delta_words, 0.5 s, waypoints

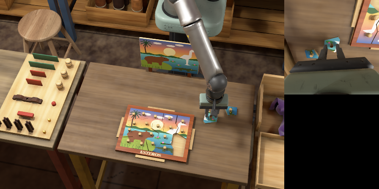R 220 1443 912, 0 100 0, -100 0 5, 28. Base. Camera 1480, -4 81 58, 100 5 0

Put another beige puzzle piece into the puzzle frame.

R down 13 B500500500
